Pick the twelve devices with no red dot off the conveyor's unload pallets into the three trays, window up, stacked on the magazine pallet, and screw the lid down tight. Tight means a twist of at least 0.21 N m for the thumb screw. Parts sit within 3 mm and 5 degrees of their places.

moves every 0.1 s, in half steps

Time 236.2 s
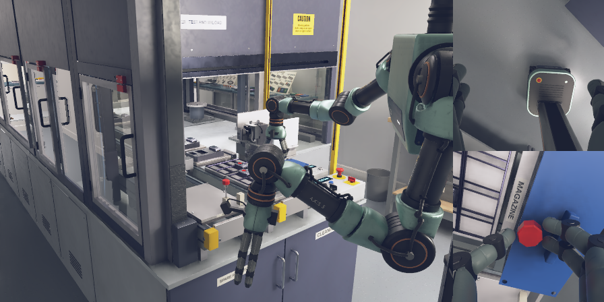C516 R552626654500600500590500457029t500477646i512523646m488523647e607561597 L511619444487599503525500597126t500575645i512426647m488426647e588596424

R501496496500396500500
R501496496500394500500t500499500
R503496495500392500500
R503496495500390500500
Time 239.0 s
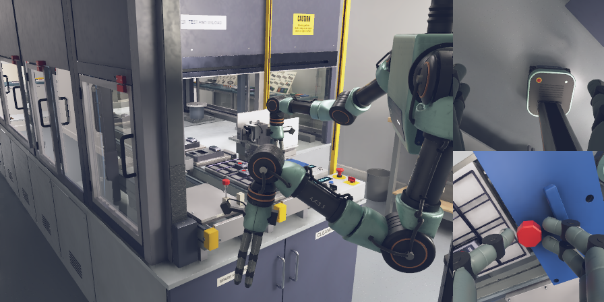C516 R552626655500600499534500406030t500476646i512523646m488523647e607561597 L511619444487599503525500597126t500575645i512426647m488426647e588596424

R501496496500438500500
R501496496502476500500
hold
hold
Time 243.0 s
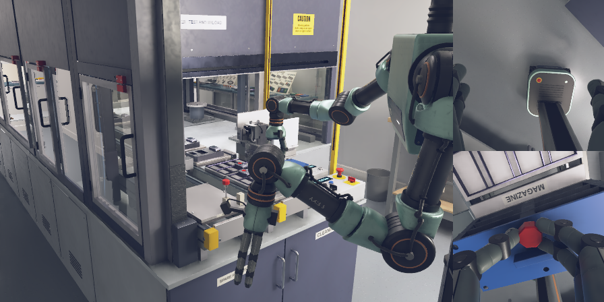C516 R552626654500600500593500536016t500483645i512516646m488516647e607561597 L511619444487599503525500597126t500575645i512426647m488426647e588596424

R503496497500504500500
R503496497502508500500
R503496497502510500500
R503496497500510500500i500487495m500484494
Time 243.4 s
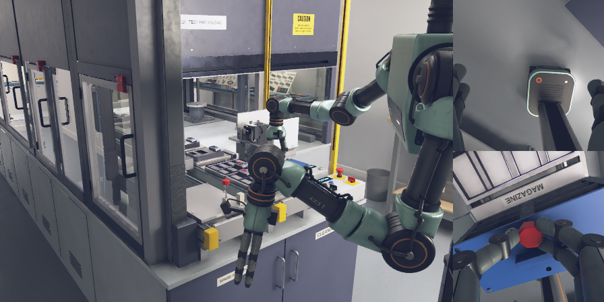C516 R552626654500600500595500531016t500483645i512516646m488516647e607561597 L511619444487599503525500597126t500575645i512426647m488426647e588596424

R503496497500510500500
R503496497500510500500
R503496497500512500500
R503496497500512500500
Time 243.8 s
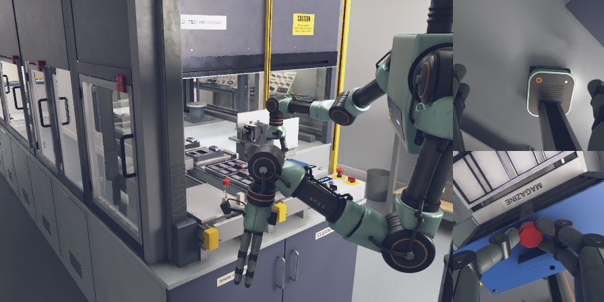C516 R552626654500600500597500523016t500483645i512516646m488517647e607561597 L511619444487599503525500597126t500575645i512426647m488426647e588596424

R503496497500512500500
R503496497500512500500
R503496497500510500500
hold
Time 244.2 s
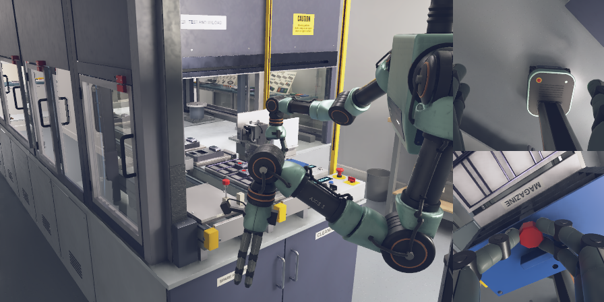C516 R552626655500600500598500518016t500483645i512516646m488517647e607561597 L511619444487599503525500597126t500575645i512426647m488426647e588596424

R503496497500506500500
R503496497500506500500
R503496497500500500500
hold
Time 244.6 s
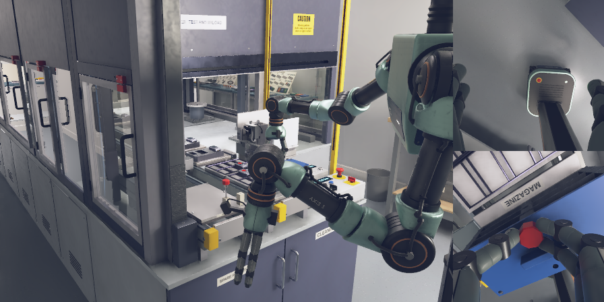C516 R552626655500600499598500518016t500483645i512516646m488517647e607561597 L511619444487599503525500597126t500575645i512426647m488426647e588596424

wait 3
Rt500517492i500490496m500485494
R503494497t500507497i500496499m500494498
Rt500499500i500501500m500501500
R503490497t500498500i500502500m500502500
R503480495t500498500i500503500m500503500
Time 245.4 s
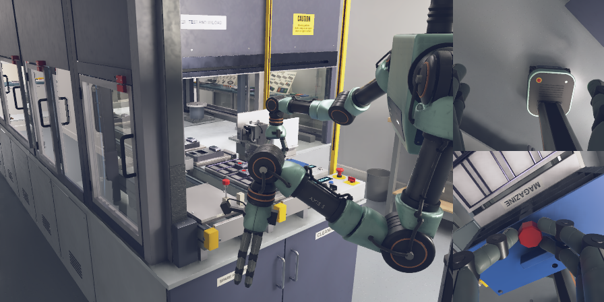C516 R552625655500600499598500518022t500480645i512518647m488519647e607560597 L511619445487599503525500597126t500575645i512426647m488426647e588596424

R501470494t500497500i500504500m500504500
R501466496t500495500i500505500m500505500
R500472498500492500500t500496500i500504500m500503500
R500482498500456500500
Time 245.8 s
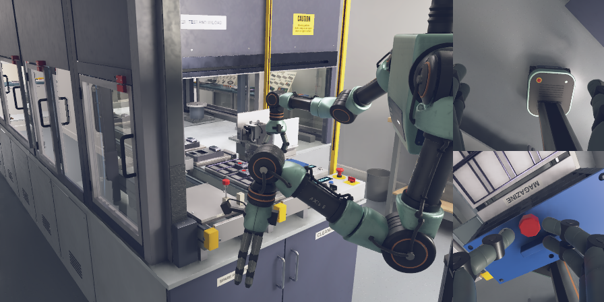C516 R552619654501600500597500523030t500476645i512523647m488524647e608560598 L511619444487599503525500597126t500575645i512426647m488426647e588596424

R501492496500416500500
R503496497500394500500m500500499
R503498497500388500500
R503496497500390502500
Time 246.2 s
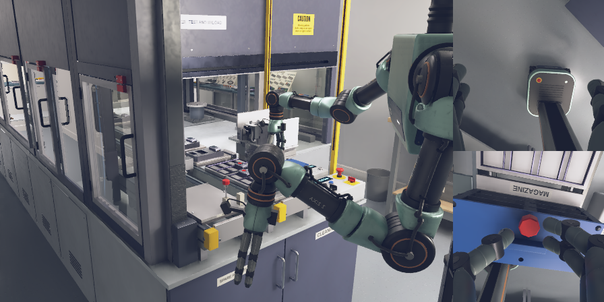C516 R552619654501600500555500583031t500476645i512523646m488523646e608560598 L511619444487599503525500597126t500575645i512426647m488426647e588596424

R503496497500390502500
R502496498500388500500
R500498498500390500500
R501498496500392500500
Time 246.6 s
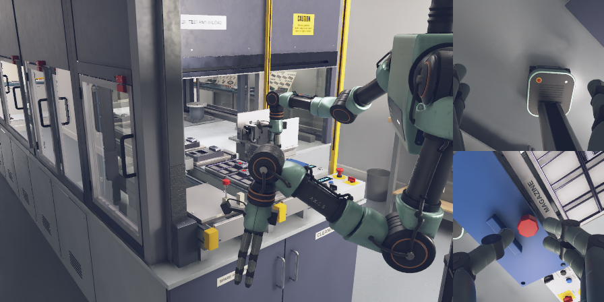C516 R552619655500600500479500598031t500476645i512523646m488524646e608560598 L511619444487599503525500597126t500575645i512426647m488426647e588596424

R501498496500392500500
R503496497500388500500
R503496497500388500500
R503496497500388500500
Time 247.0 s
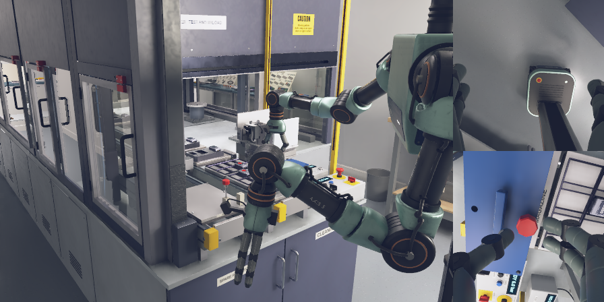C516 R552619654500600500414500552031t500476645i512523646m488524646e608560598 L511619444487599503525500597126t500575645i512426647m488426647e588596424

R503496497500388500500
R503496497500390502500
R503498497500388500500
R502498498500392500500
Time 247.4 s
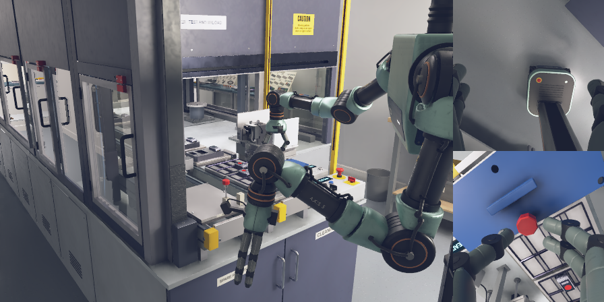C516 R552619654500600500403500474031t500476645i512523646m488524646e609560598 L511619444487599503525500597126t500575645i512426647m488426647e588596424

R500496498500396500500
R501496496500434500500
hold
hold
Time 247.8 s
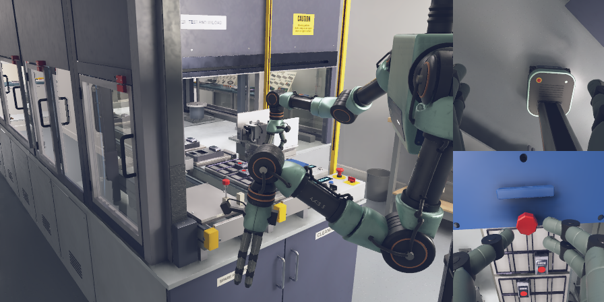C516 R552619654500600500421500439031t500476645i512523646m488524646e609560598 L511619444487599503525500597126t500575645i512426647m488426647e588596424

hold
R485496476502490500500
R465494453502478500500
R450494433500468500500
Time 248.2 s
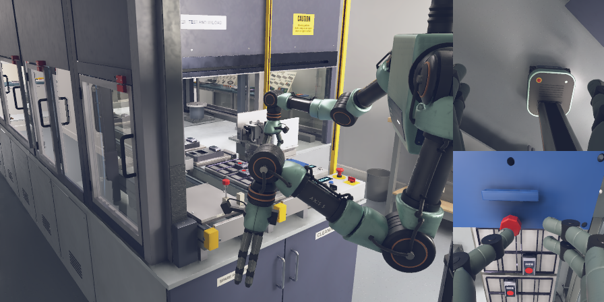C516 R547619649500600501427500431031t500476645i512523646m488524646e608562596 L511619444487599503525501597126t500575645i512426647m488426647e588596424

R443492428500464500500
R438494422500460500500
R440496423500460500500
R440496423498460500500
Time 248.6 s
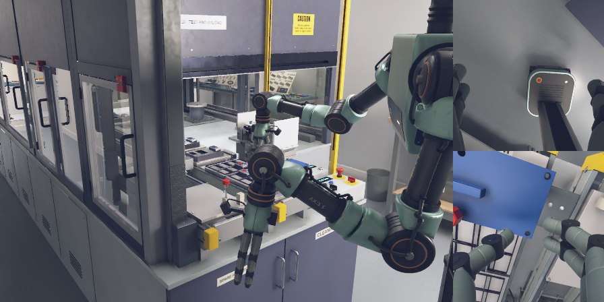C516 R534618633500600500450500413031t500476645i512523646m488524646e602567590 L511619444487599503525500597126t500575645i512426647m488426647e588596424

R441496425500462500500
R439496425500462500500
R440498423500460500500
R440498423500460500500
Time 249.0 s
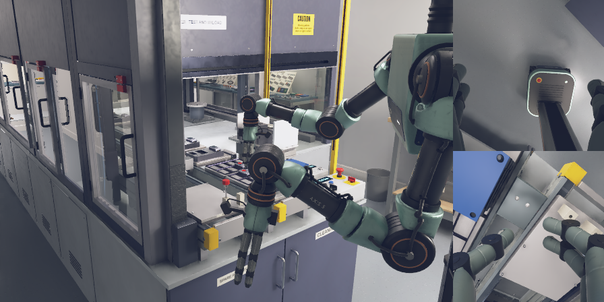C516 R521618617500600500477500403031t500476645i512523646m488524646e592570581 L511619444487599503525500597126t500575645i512426647m488426647e588596425

R440498423500460500500
R440496423500462500500
R440496423500462500500
R439498425500460500500
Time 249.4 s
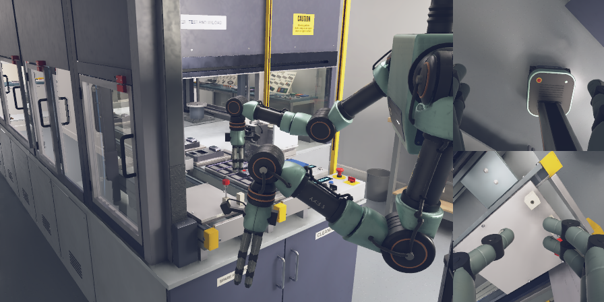C516 R508618601501600500506500400031t500476645i512523646m488524646e581570570 L511619444487599503525500597126t500575645i512426647m488426647e588596425

R442500429500462500500
R456508443500470500500
R470516458500478500500
R488514479
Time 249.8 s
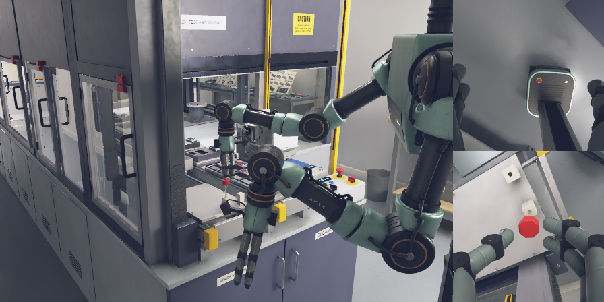C516 R499621591501600500526500403031t500476645i512523646m488524646e573567562 L511619444487599503525500597126t500575645i512426647m488426647e588596425

hold
R504498499500500502500
hold
hold
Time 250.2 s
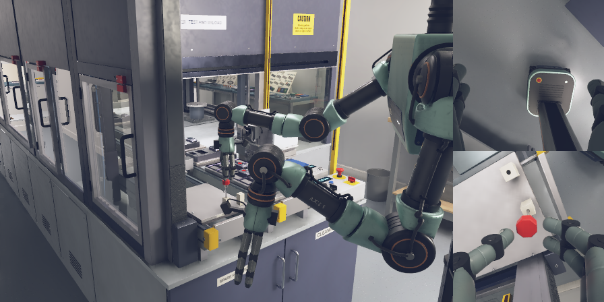C516 R499621590500600500526500403031t500476645i512523646m488524646e573567561 L511619444487599503525500597126t500575645i512426647m488426647e588596424

hold
hold
R502500500
hold
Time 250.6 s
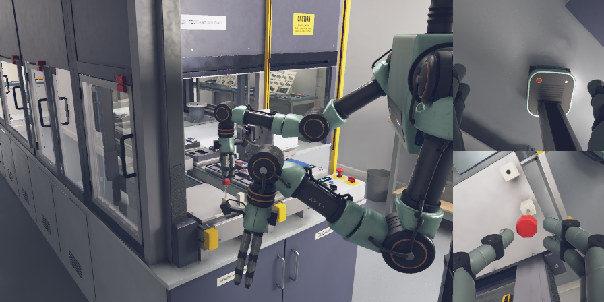C516 R499621590500600500526500403031t500476645i512523646m488524646e573567561 L511619444487599503525500597126t500575645i512426647m488426647e588596424

hold
hold
R502506502
R499516504
R500522502
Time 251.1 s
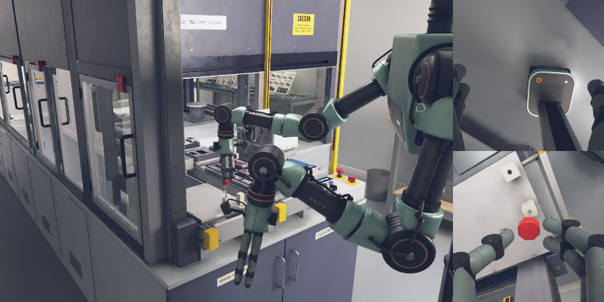C516 R498623591501600500526500403031t500476645i512523646m488524646e572566561 L511619444487599503525500597126t500575645i512426647m488426647e588596424

R500524500502498502500
R502516498
R505502497500500500500
R502496498
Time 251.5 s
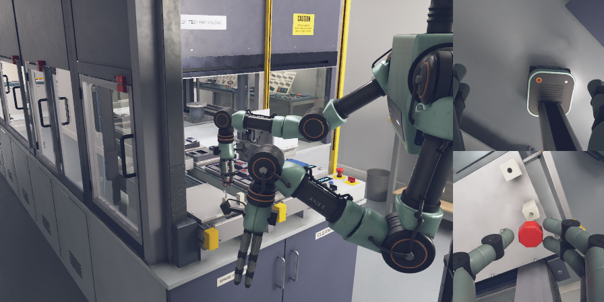C516 R498627591500600500526500404031t500476645i512523646m488524646e573567561 L511619444487599503525500597126t500575645i512426647m488426647e588596424

hold
R502498498
Rt500504500i500496500m500496500
Rt500505500i500495500m500490500
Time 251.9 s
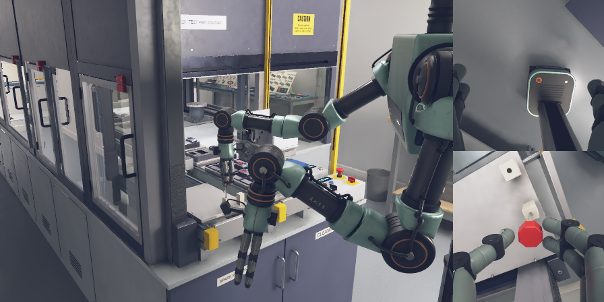C516 R498627591500600500526500404028t500477645i512522646m488522646e572567561 L511619444487599503525500597126t500575645i512426647m488426647e588596424

Rm500496500
Rt500505500i500495500m500495500
Rt500502500i500495500m500496500
Rt500502499i500498499m500498499
Rt500508497i500494498m500494498
